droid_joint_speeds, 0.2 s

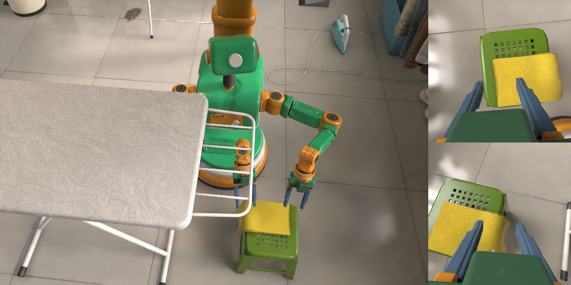R joints 95 -8 -88 82 -119 83 -98, 431 103 394, 54 14 -83, 17 -98 -5, 50. L joints 94 71 -80 105 85 -84 33, 420 278 404, 37 -5 -93, -2 -100 5, 50. Torso joints 199. Camera 943 49 1574, -55 -7 -84, -11 99 -1

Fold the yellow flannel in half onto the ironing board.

[-0.15, -0.21, -0.38, -0.27, -0.77, -0.56, 0.13, 0.37, -0.31, -0.01, -0.07, -0.05, -0.41, 0.71, -0.03, 0.37, 0.000]
